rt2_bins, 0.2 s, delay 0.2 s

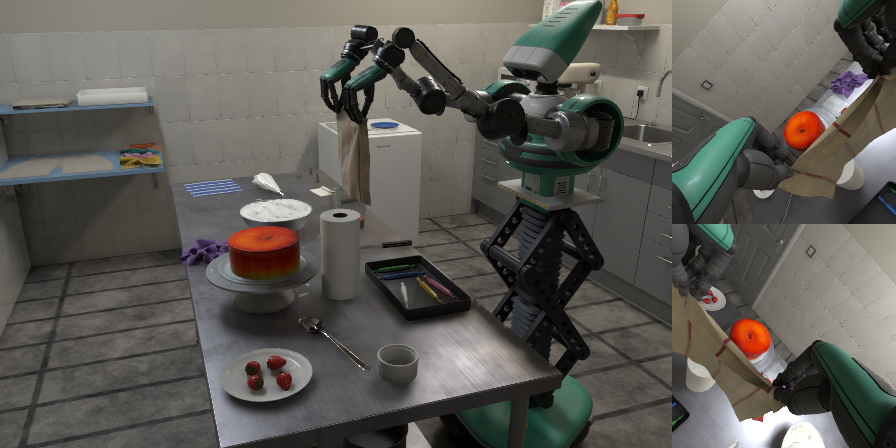R 653 -74 1338, -1 0 -100, 97 26 -1, 0, tips 15 41 124, 23 52 126, 3 47 125, -12 47 122, -28 49 109. L 656 114 1339, 0 -1 -100, -97 26 0, 0, tips 13 -41 125, 22 -50 125, 4 -51 125, -12 -47 122, -28 -49 109. Base. Camera 1171 1526 1594, -28 -90 -34, -95 31 -1

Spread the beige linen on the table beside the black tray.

0 128 128 128 128 128 128 255 128 128 128 128 128 128 128 128 128 128 128 128 128 128 128 128 128 128 128 128 128 255 128 128 128 128 128 128 128 128 128 128 128 128 128 128 128 124 167 128
